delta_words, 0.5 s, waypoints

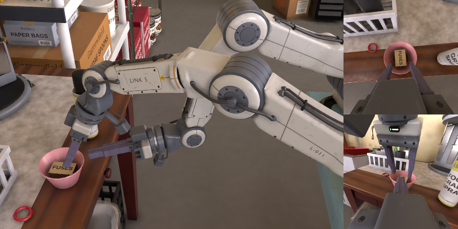R -196 673 715, -98 12 -19, -19 0 98, 0. L -246 669 707, -42 91 5, 12 0 99, 49. Camera 1502, -1 61 79, 100 1 0

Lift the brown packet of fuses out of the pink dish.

R left 28 down 15 near 2 tipaway 0 L left 23 down 46 away 3 tipleft 1
